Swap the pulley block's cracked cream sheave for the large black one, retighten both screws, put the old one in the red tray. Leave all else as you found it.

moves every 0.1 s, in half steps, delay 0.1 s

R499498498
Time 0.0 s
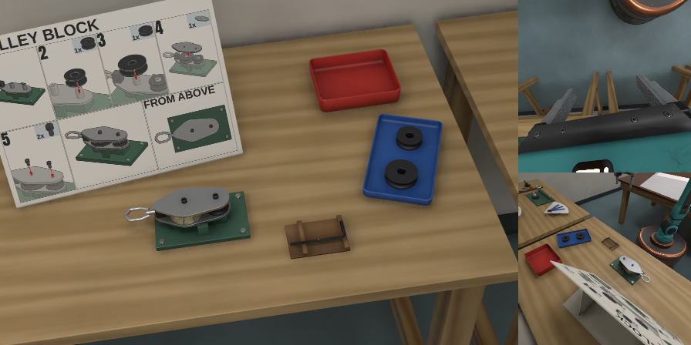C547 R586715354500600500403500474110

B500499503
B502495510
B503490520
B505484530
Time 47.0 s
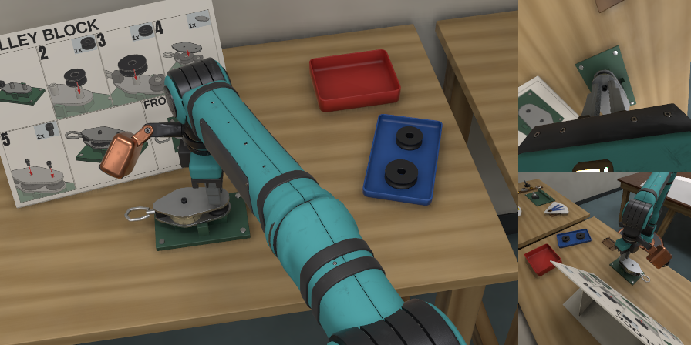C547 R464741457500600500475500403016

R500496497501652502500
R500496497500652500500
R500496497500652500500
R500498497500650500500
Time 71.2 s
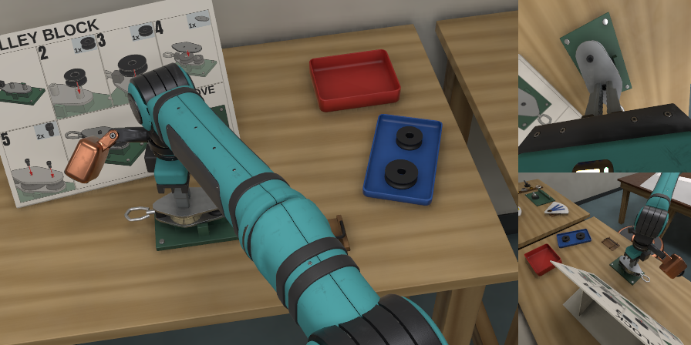C547 R451741456500600501515501401008

R503496498499348498500
R503496498499348498500
R503496498500348497500
R503496498500350497500
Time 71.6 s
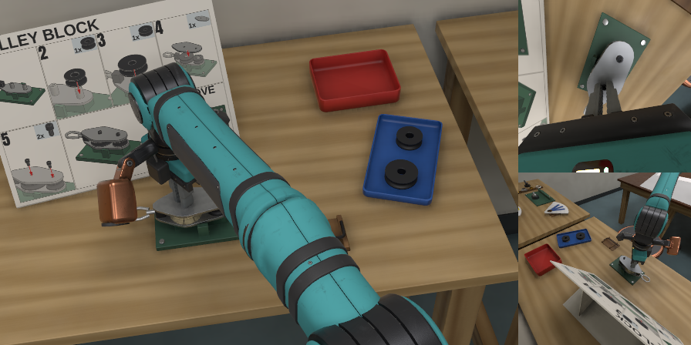C547 R451741456499600500582501443008

R503496498502350499500
R503496498502378499500
R503496498502420499500
hold
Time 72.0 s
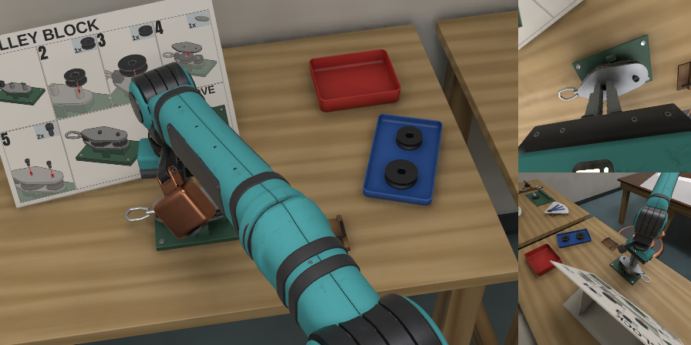C547 R451741456499600500599501515008

hold
hold
hold
R502496499499508498514
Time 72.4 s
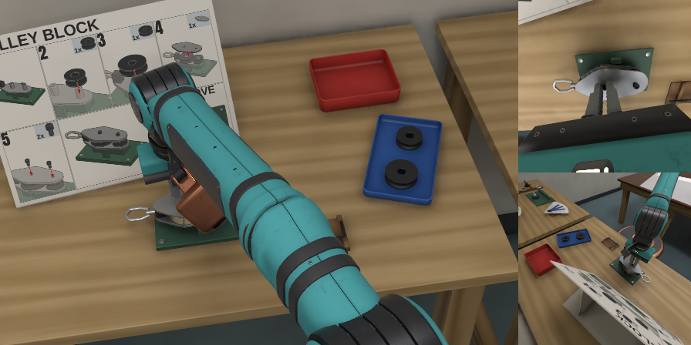C547 R451741456499600500597501525008

R502496499499546498508
R502496499500590500500
R500498497500626500500
R500498497500644500500
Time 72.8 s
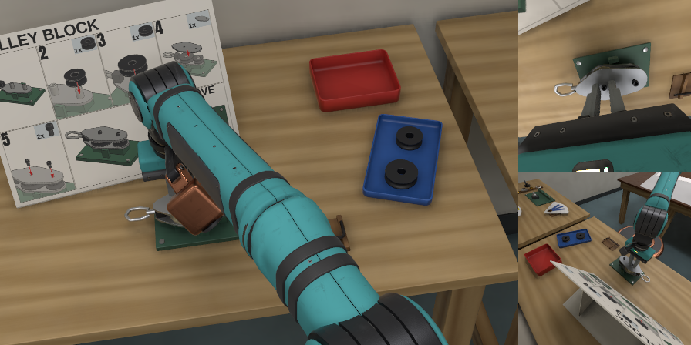C547 R451741456500600500600500499016

R500498497500650500500
R500498497500652500500
R502496496501652502500
R503496498501652502500
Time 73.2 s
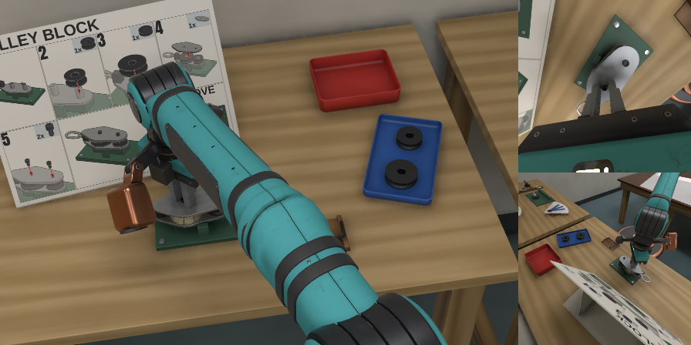C547 R451741456501600500569499427016

R503496498501650502500
R502498499501650502500
R500498497501650502500
R500498497501652502500
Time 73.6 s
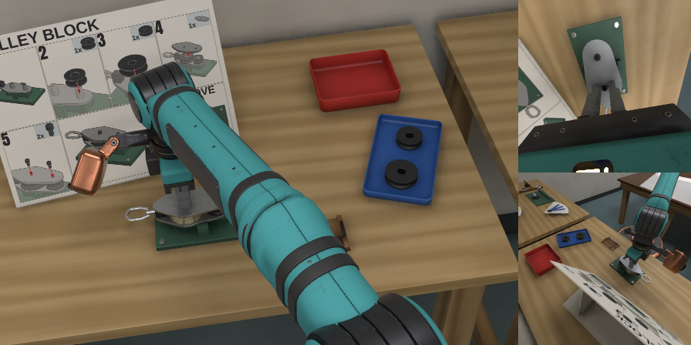C547 R451741456500600500495500400016

R500496497500652500500
R502496499500652500500
R502496499502650499500
R502498499502650499500
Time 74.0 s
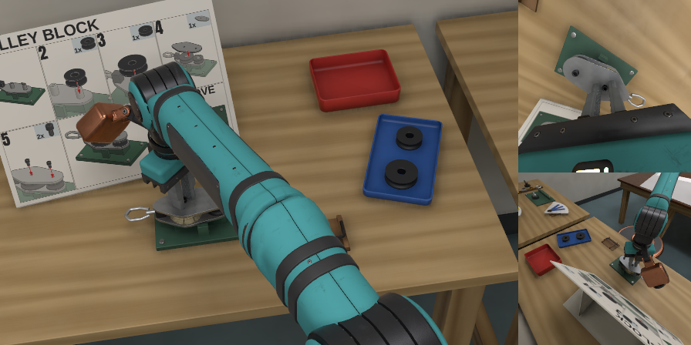C547 R451741456500600499423499436016

R500498497502650499500
R500498497502652499500
R500498497502652499500
R500496497500652500500
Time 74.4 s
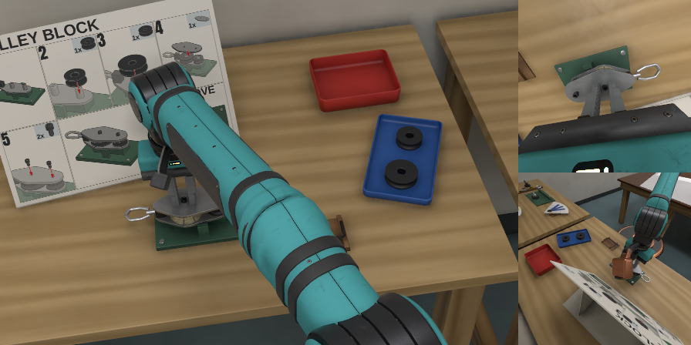C547 R451741456500600500401500512016

R500496497500650500500
R502496499500650500500
R502496499502650499500
R503498498502652499500
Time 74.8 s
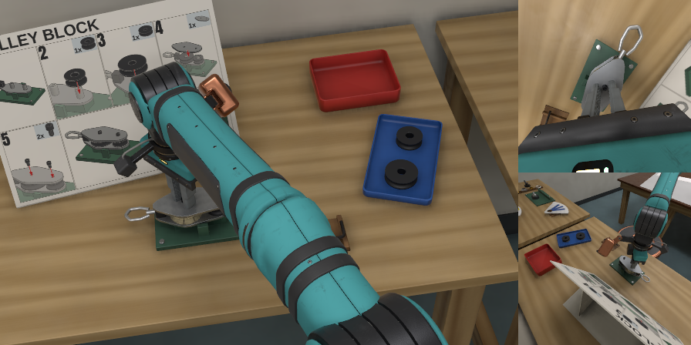C547 R451741456499600500440500580016

R502498496500652500500
R500498497500652500500
R500496497498650501500
R500496497498650501500
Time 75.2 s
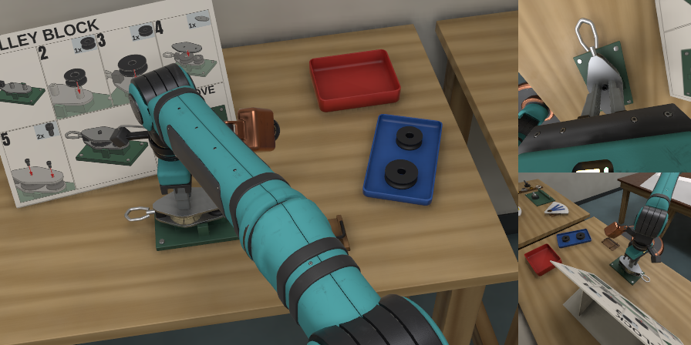C547 R451741456500600501518499598016

R502496499498630501500
R502496499500588500500
R502498499499526498484
R500498497499454498500
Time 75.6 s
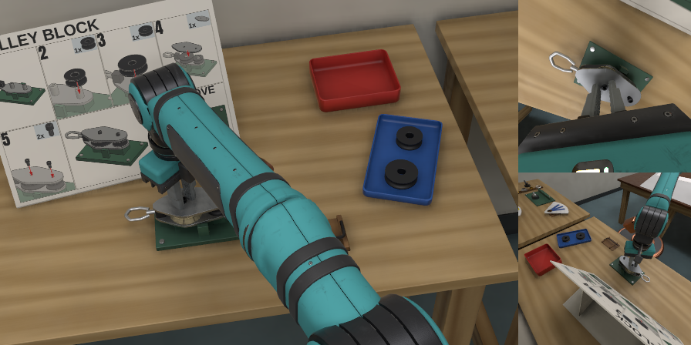C547 R451741456500600501574500568016

R500498497500398500500
R502498499500366500500
R502498499500354500500
R502498499500350500500
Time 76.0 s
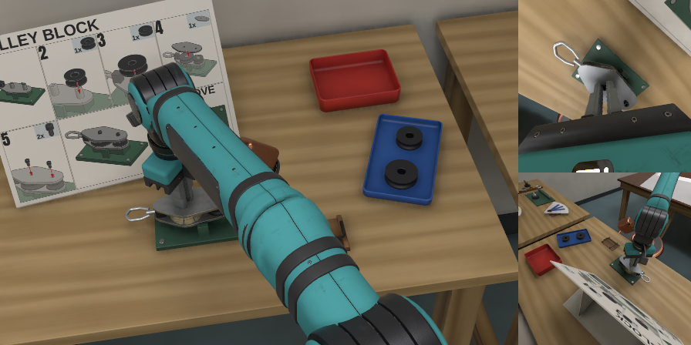C547 R451741456500600500533500594009

R500498497500348500500
R502498496500348500500
R502498496501348502500
R502496496501350502500
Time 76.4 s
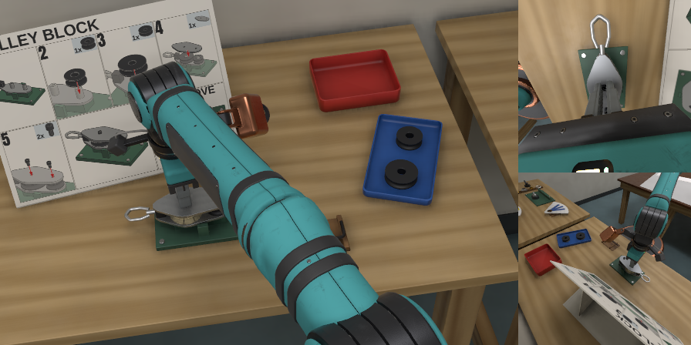C547 R451741456500600499454501589009

R502496496501350502500
R502496496501350502500
R502496496501348502500
R502496496500348500500
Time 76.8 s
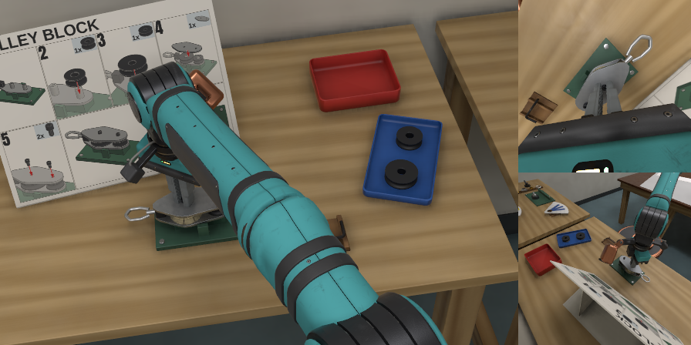C547 R451741456500600500404500528009

R502496496500348500500
R502496496500350500500
R502496496500350500500
R502496496498350501500
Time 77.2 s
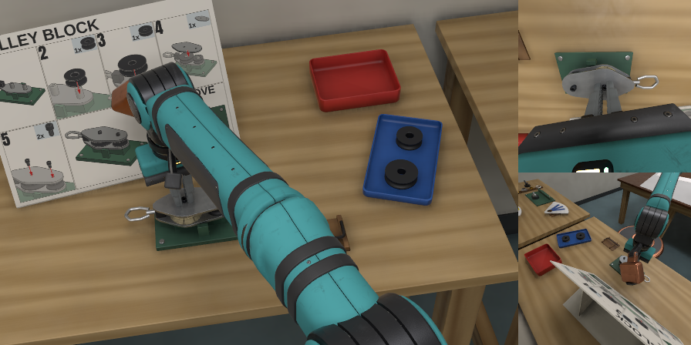C547 R451741456500600501414501449009

R503496498498348501500
R503496498498348501500
R503496498499348498500
R503496498499350498500
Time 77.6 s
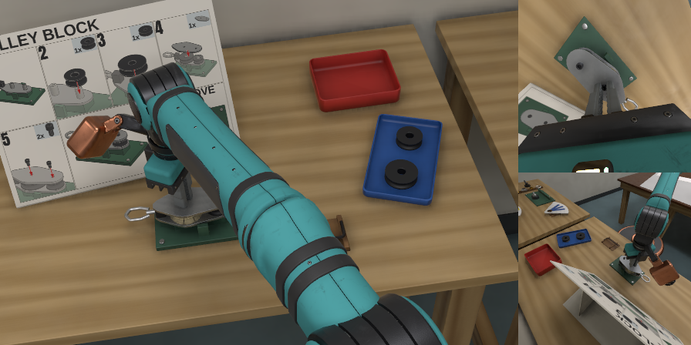C547 R451741456500600501478500402009

R503496498499350498500
R503496498499350498500
R503496498499348498500
R503496498499348498500
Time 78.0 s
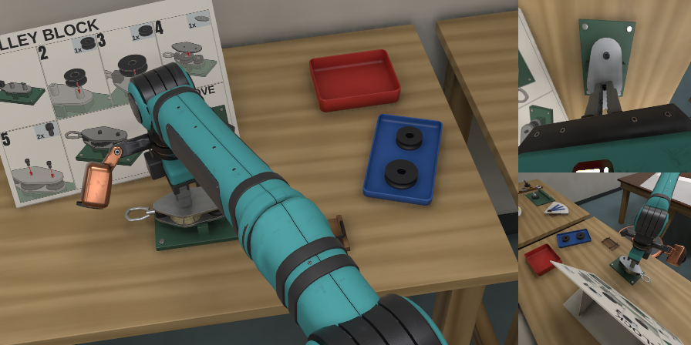C547 R451741456500600500556501417009

R503496498500348500500
R503496498502350499500
R503496498502352499500
R503496498500386497500
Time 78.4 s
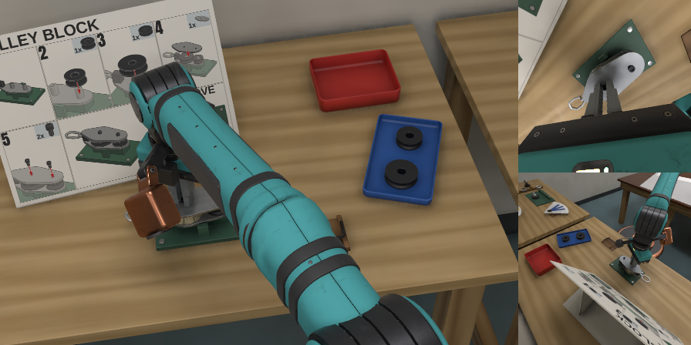C547 R451741456499600500599501484009

R503496498500432497514
R503496498500506497507
R502496499502570499500
R500498497500618500500
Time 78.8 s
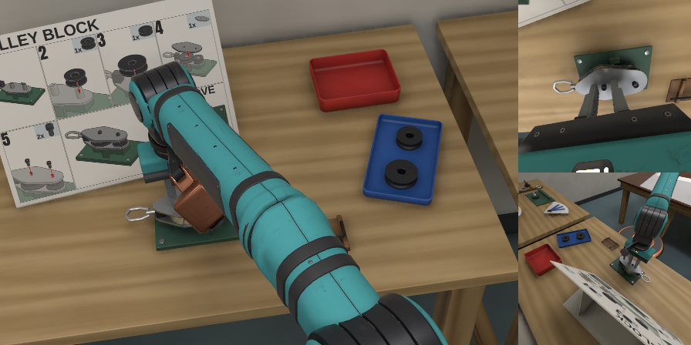C547 R451741456500600500599500516016

R500498497500640500500
R500498497500650500500
R500498497500652500500
R502498499501652502500
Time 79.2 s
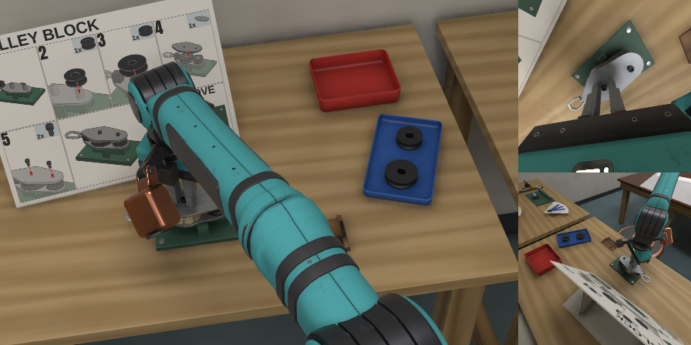C547 R451741456500600500584499446016

R502498499501650502500
R502496499501650502500
R500496497501650502500
R500496497501652502500
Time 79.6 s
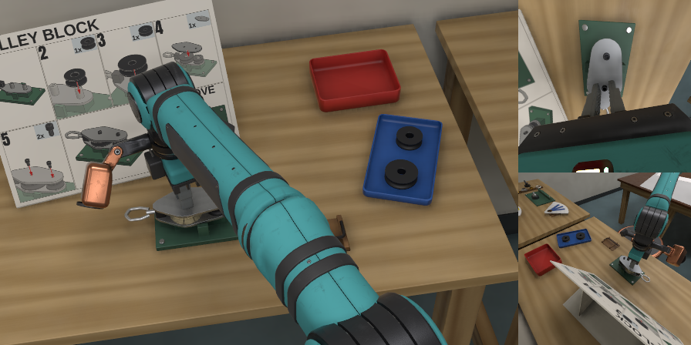C547 R451741456500600500519500402016

R502498496501652502500
R502498496500652500500
R502498499500652500500
R502496499502650499500
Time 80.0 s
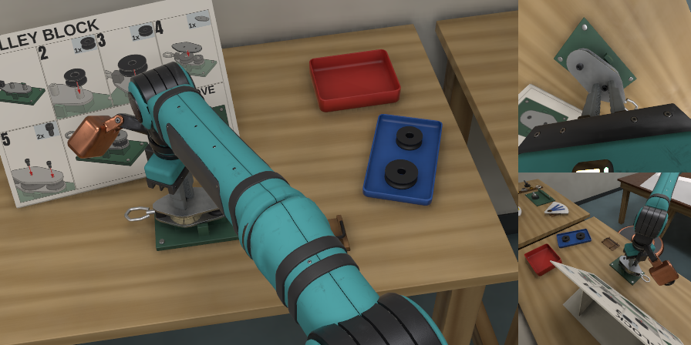C547 R451741456500600499441499419016

R502496499502650499500
R500496497502650499500
R500498497502652499500
R500498497502652499500
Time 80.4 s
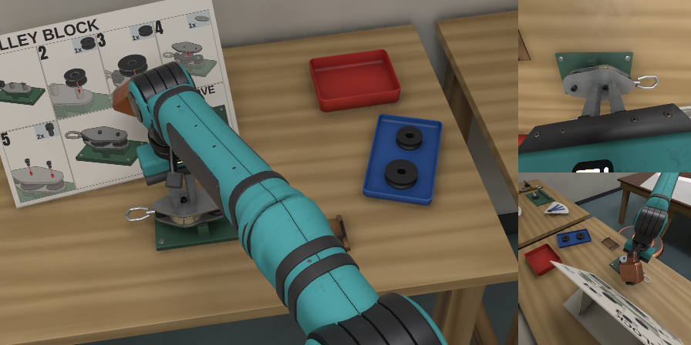C547 R451741456500600500401500487016

R500498497502652499500
R500496497500650500500
R500496497500650500500
R502496499500650500500
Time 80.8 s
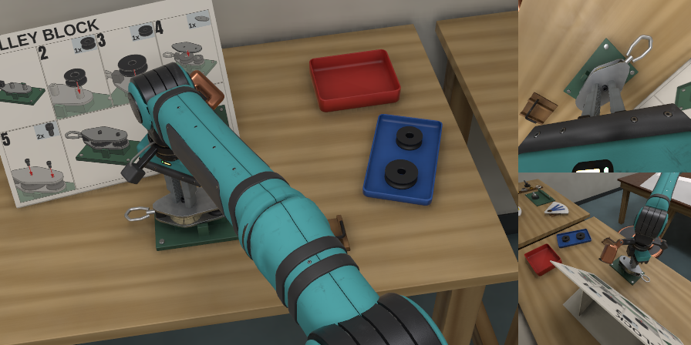C547 R451741456500600500423500564016

R502498499500652500500
R502498499500652500500
R500498497500652500500
R502496496499630498500
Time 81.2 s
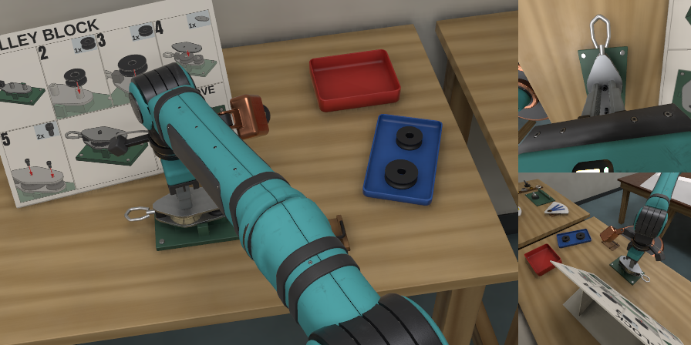C547 R451742456499600500493500600016

R502496496499588498500
hold
hold
hold
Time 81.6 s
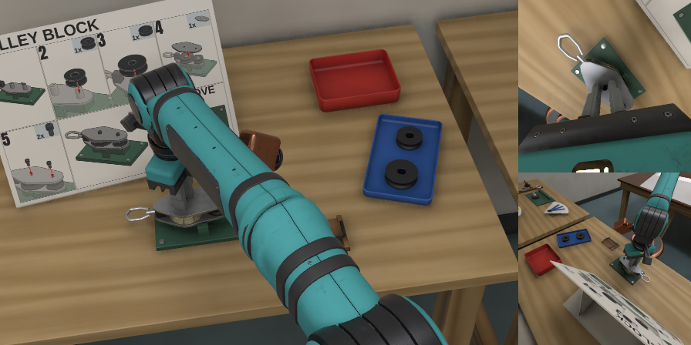C547 R451741456500600500540500592016

hold
hold
R502496499500454500484
R502496499500410500500
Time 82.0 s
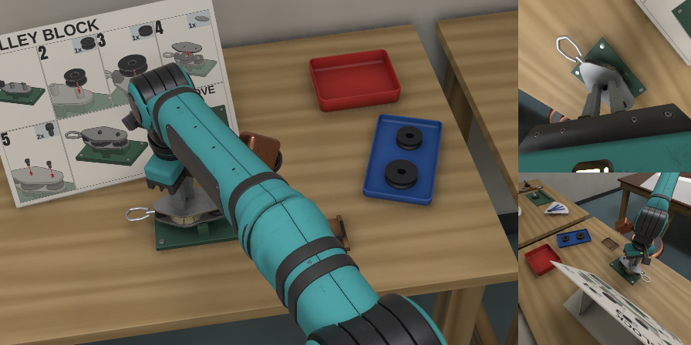C547 R451741456500600500538500593016

R502496499500370500500
R500496497501356502500
R500496497501350502500
R500496497501350502500
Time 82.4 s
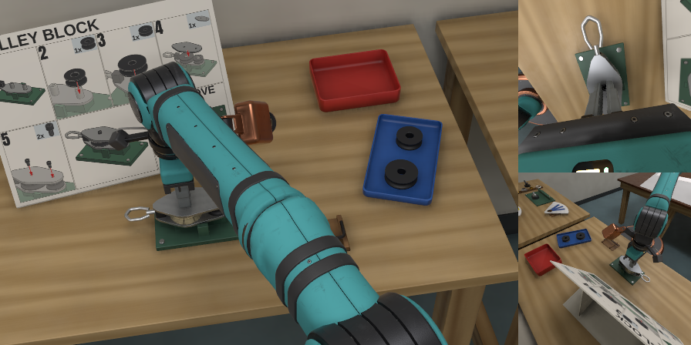C547 R451741456500600500468500595009

R500496497500348500500
R500496497500348500500
R502496496500348500500
R502496496501350502500
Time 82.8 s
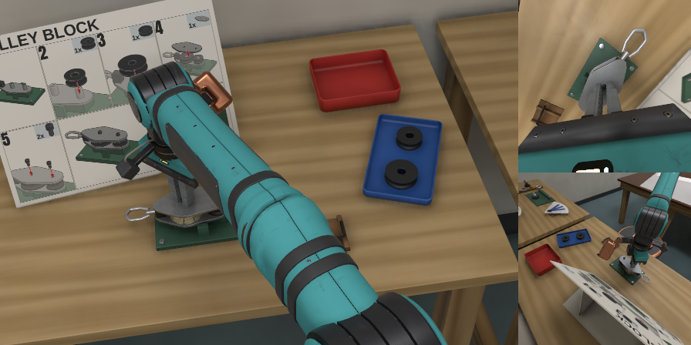C547 R451741456501600500409501541009

R502496496501350502500
R502496496500350500500
R502496496500348500500
R502496496498348501500
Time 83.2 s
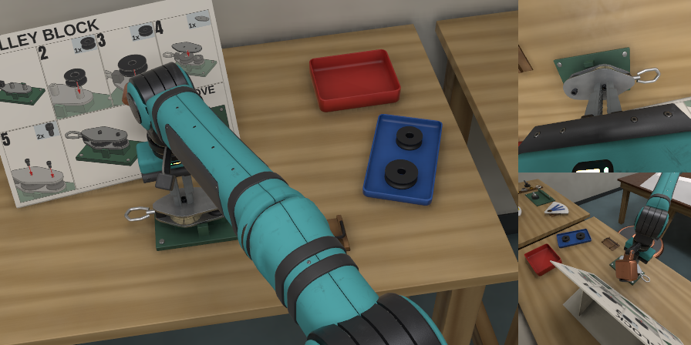C547 R451741456500600501408501462009

R504496495498348501500
R504496495499350498500
R504496495499350498500
R505496496499350498500
